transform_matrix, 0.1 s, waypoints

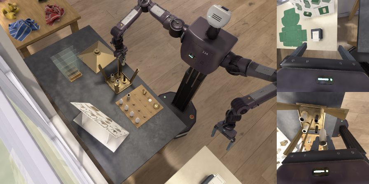R 303 -497 234, 0 26 -96, -100 0 0, 24. L 449 423 398, 42 22 -88, -27 -90 -35, 110. Base. Camera 1127 220 1725, -40 -26 -88, -64 77 7
right matrix: 0.005 -1.000 0.000 0.303 -0.964 -0.005 0.265 -0.497 -0.265 -0.001 -0.964 0.234; gripper: 0.024
left matrix: 0.870 -0.265 0.415 0.449 -0.379 -0.898 0.221 0.423 0.314 -0.350 -0.882 0.398; gripper: 0.110
base: 0.000 0.000 0.000

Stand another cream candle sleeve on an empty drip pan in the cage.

right matrix: 0.080 -0.997 -0.023 0.333 -0.962 -0.083 0.261 -0.511 -0.262 0.002 -0.965 0.177; gripper: 0.000
left matrix: 0.873 -0.261 0.413 0.449 -0.374 -0.901 0.221 0.424 0.314 -0.347 -0.884 0.398
base: 0.000 0.001 0.000
